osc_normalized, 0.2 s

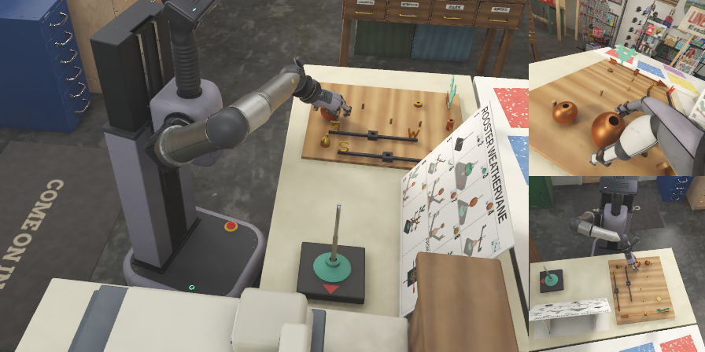R 395 176 841, -10 46 -88, 98 20 0, 72, tips 13 -2 105, 19 84 106, 5 82 105, -8 34 55. Base. Camera 758 -1106 1799, -30 67 -67, 92 40 -1

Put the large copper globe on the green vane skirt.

[0.000, 0.000, 0.000, 0.000, 0.000, 0.000, -0.78, -0.006, -0.004, 0.000, 0.001, -0.014, -0.004, 0.000, 0.000, 0.000, 0.000, 0.000, 0.000, 0.000, 0.000, 0.000]
